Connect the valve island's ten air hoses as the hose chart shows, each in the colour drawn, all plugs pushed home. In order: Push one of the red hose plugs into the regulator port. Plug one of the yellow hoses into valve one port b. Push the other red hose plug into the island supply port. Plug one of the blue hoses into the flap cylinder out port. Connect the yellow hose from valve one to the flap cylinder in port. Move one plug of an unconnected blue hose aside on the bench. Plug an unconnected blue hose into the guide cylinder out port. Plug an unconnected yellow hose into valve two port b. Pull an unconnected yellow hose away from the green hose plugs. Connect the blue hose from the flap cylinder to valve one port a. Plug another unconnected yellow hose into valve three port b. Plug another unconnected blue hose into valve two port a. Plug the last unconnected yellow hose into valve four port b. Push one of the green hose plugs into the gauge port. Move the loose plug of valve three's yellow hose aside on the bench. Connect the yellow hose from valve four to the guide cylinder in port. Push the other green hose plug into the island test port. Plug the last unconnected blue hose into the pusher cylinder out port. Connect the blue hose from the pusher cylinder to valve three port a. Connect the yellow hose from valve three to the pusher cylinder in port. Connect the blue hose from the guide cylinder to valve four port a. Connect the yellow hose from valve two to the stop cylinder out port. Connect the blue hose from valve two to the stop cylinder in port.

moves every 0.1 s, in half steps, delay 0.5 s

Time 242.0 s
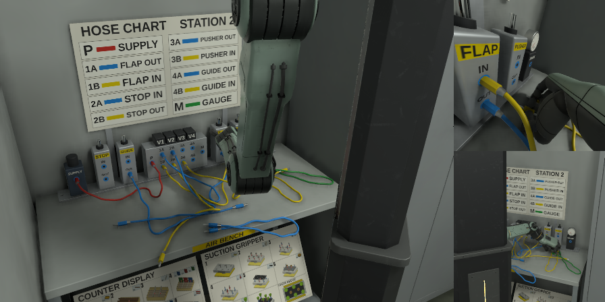C528 R518687568489593534582489556000t522542630i525569630m508553578r487550570e512619445

R502506497495500504500t499499500m500500505
R504508493491502508500i500499500m500500504r500500502
R506510494493502508500t500504500i500496500
Ri500496501r500500501
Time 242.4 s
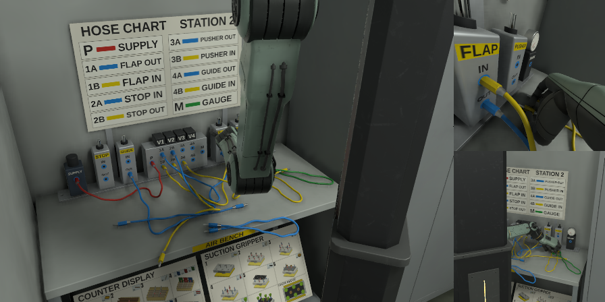C528 R518687568489593534582489556008t523537629i524575630m508552583r487549574e512619445

Ri500496501
Ri501495500
Rt500501501i501495500
Rt500502501i501495500
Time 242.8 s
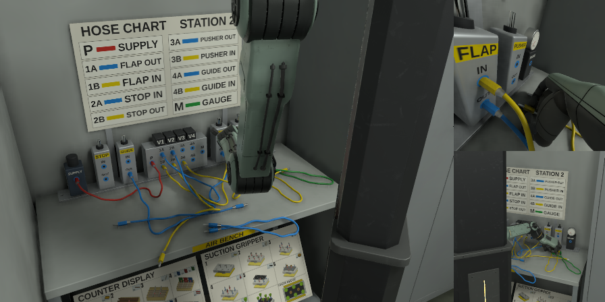C528 R518687567486594532582493556009t522536629i524576630m508552589r487548579e512619445

Rt500498501i500499500
Rt501508496i502491495m500500498r500500499
Rt502519490i504482488m500500496r500500496
Rt503526485i505477483
